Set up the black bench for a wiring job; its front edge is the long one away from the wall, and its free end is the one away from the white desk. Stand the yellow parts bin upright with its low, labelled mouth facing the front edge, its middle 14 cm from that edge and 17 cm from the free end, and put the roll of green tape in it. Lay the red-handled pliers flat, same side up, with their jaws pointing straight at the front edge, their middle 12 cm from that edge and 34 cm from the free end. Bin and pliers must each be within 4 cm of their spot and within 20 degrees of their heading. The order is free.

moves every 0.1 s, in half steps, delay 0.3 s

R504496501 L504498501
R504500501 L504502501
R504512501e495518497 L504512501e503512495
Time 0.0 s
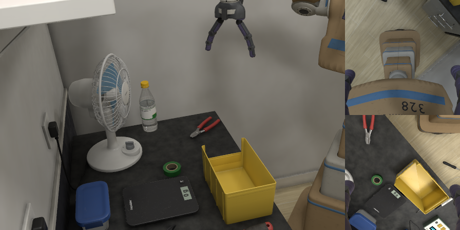C531 R537605513500600500584500445126t500426646i500574647e591534523 L628578483500600500416500555126t500575646i500426647e692523493

R504526501e495534497 L504526501e508526494
R504538501e496544499 L504538499e506538493
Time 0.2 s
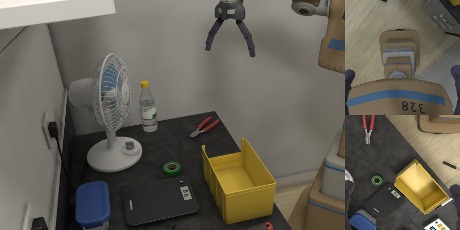C531 R537605513500600500584500445126t500426646i500574647e591534523 L628579483500600500416500555126t500575646i500426647e692523493

R502546500e497546495 L504546499e504540491
R504550501e497548493 L504550501e502540490
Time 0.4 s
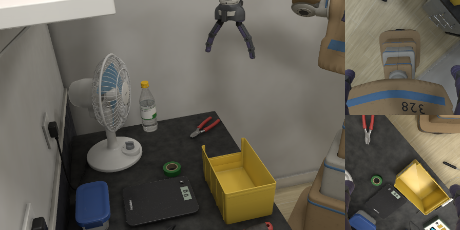C531 R537607513500600500584500445126t500426646i500574647e591535523 L628581483500600500416500555126t500575646i500426647e692524492

R504546501e497548493 L504548501e500540492
R503538503e497544497 L504538501e499540494
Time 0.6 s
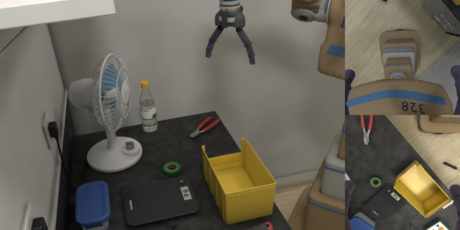C531 R537612513500600500583500445126t500426646i500574647e591540522 L628586483500600500416500555126t500575646i500426647e693528491

R503536503e496542499 L504536501e499540496
R504536501e496542499 L504536501e499542496
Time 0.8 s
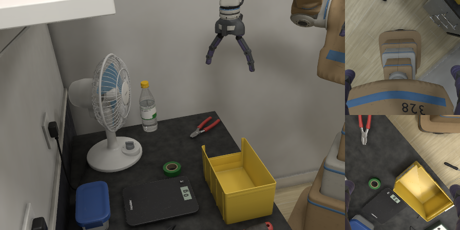C531 R537618513500600500584500445126t500426646i500574647e591545521 L628591483500600500416500555126t500575646i500426647e694532490

R504540501e497544497 L504540501e499542496
R504538501e497542497 L504538501e497542495
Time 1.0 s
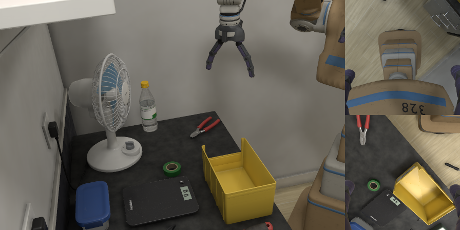C531 R537621513500600500584500445126t500426646i500574647e591550521 L628595483500600500416500555126t500575646i500426647e694536490

R504536501e496542499 L504540501e497542495
R504536501e496542499 L504538501e499542496
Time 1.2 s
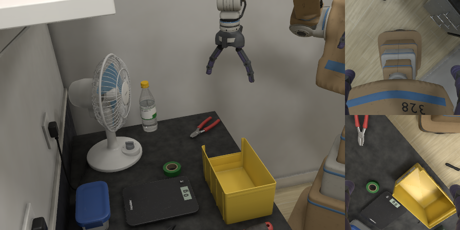C531 R537627513500600500584500445126t500426646i500574647e591554521 L628600483500600500416500555126t500575646i500426647e695540490

R504538501e497544497 L504540501e499542496
R502532500e496540499 L504534501e499542498
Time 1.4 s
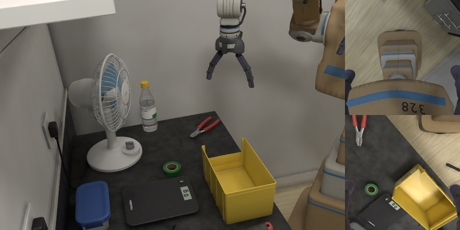C531 R537631513500600500584500445126t500426646i500574647e591559520 L628605483500600500416500555126t500575646i500426647e695545489

R502520500e495532505 L504520501e498538500
R503508503 L503508503e496522499
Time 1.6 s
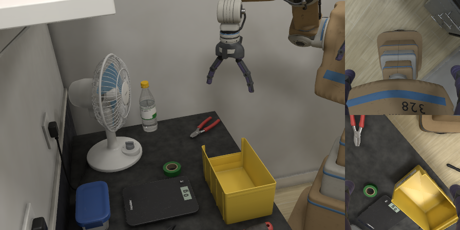C531 R537636513500600500584500445126t500426646i500574647e591563520 L628609483500600500416500555126t500575646i500426647e695549489

Le494508499
L504498501
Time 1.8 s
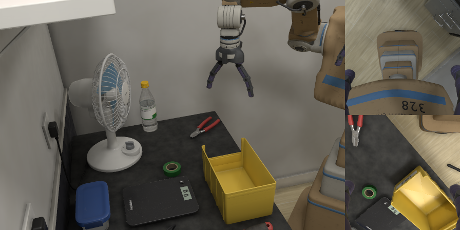C531 R537639513500600500584500445126t500426646i500574647e591567520 L628613483500600500416500555126t500575646i500426647e696553489

hold
hold
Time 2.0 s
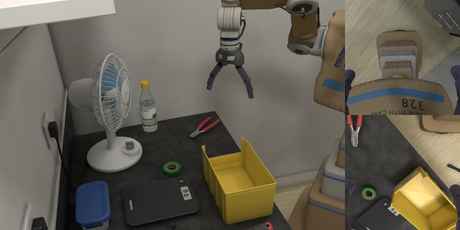C531 R537639513500600500584500445126t500426646i500574647e591569521 L628613483500600500416500555126t500575646i500426647e696556489

R499512514t500504500i500496500e496502499
R493528529500502500500t500512500i500488500e496502499
R487548546500504500500t500512500e489504502
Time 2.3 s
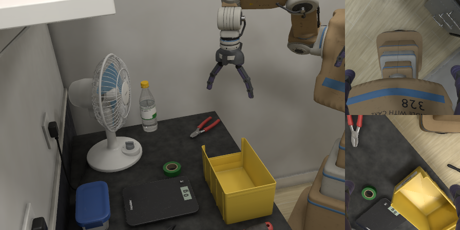C531 R537640514500600500584500445126t500426646i500574647e591569520 L628613483500600500416500555126t500575646i500426647e696556489

R482564559500504500500t500510499i500490499e479506503
R478572567500504502500t500507500i500490500e467518499
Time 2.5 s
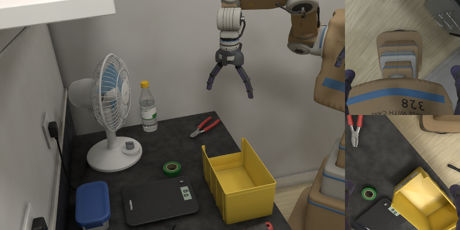C531 R537641515500600500583500445126t500427646i500573647e591569520 L628613483500600500416500555126t500575646i500426647e696556489

R477578573501504502500t500505500i500489500e454532493
R476580575501506502500t500505500i500488500
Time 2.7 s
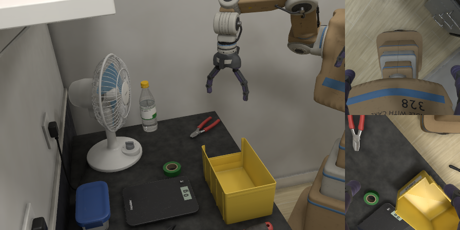C531 R535646519500600500583499444111t500436646i500563647e590569521 L628613483500600500416500555126t500575646i500426647e696556489

R476578575501506502500t500506500i500489500
R476578575501506502500t500507500i500495500
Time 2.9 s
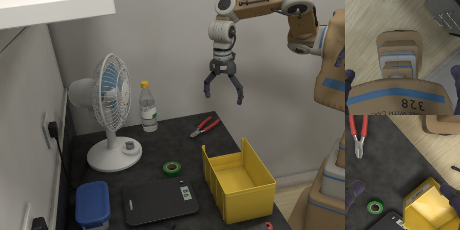C531 R532654526501600499582499443101t500441646i500558647e586571521 L628613483500600500416500555126t500575646i500426647e696556489

R477578573t500508500i500495500
R477576571501504502500t500508500i500496500
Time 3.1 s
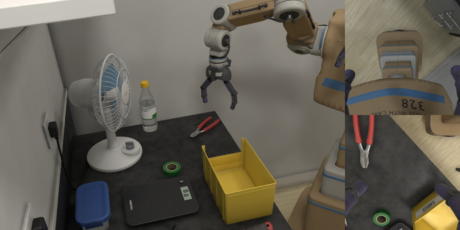C531 R530663534501600499581499441090t500444646i500551647e580575521 L628613483500600500416500555126t500575646i500426647e696556489

R478574567501506502500t500498500
R482564559t500507500i500483498
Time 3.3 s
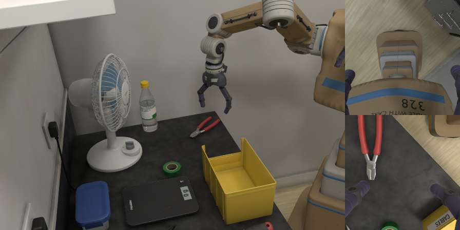C531 R527672542500600499579499439081t500448646i500546647e573580522 L628613483500600500416500555126t500575646i500426647e696556489

R485550548500504502500t500502500i500499500
R489536537t500503500
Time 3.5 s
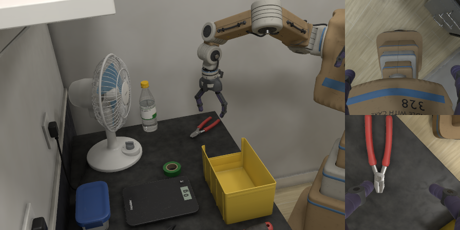C531 R524681550500600500579500438074t500453646i500544647e566585524 L628613483500600500416500555126t500575646i500426647e696556489

R495522523t500501500
R499508512
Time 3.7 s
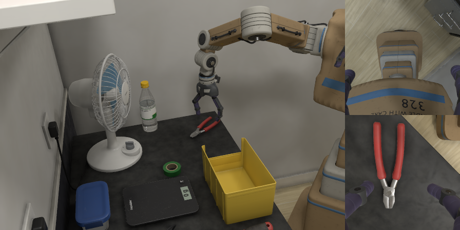C531 R522689557500600500578500437070t500453646i500539647e559591528 L628614483500600500416500555126t500575646i500426647e696556489

R501500504
Ri500501500
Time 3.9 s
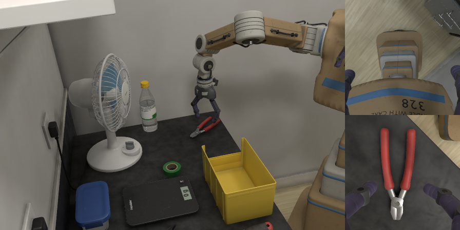C531 R520694561500600500577500436065t500456646i500538647e555594531 L628613483500600500416500555126t500575646i500426647e696556489

hold
hold
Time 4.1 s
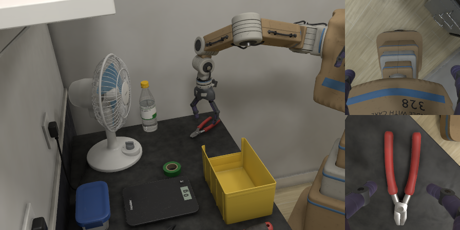C531 R520695562500600500577500436067t500457646i500541647e554596532 L628613483500600500416500555126t500575646i500426647e696556489

hold
R504494501
R506494499
R504494499
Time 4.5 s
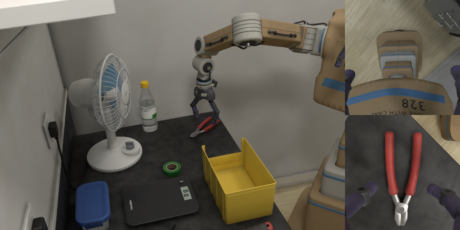C531 R519695563500600500577500436068t500458646i500542647e554596532 L628613483500600500416500555126t500575646i500426647e696556489

hold
hold
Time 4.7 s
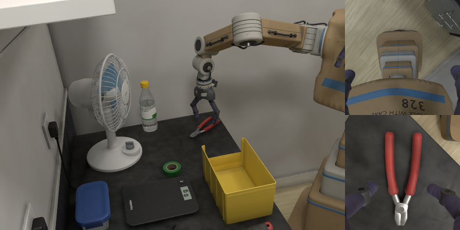C531 R520695563500600500577500436068t500458646i500542647e554596531 L628614483500600500416500555126t500575646i500426647e696556489

hold
R502516500
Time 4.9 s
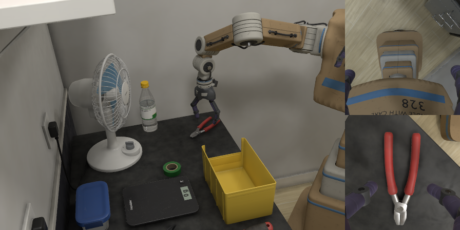C531 R520695562500600500577500436068t500458646i500542647e555595531 L628614483500600500416500555126t500575646i500426647e696556489

R500536502500500498500
R500536502
R502528500
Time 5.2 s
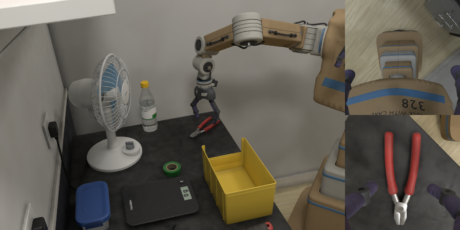C531 R520695562500600500577500436068t500458646i500542647e555595531 L628614483500600500416500555126t500575646i500426647e696556489

R504514499
R504502501
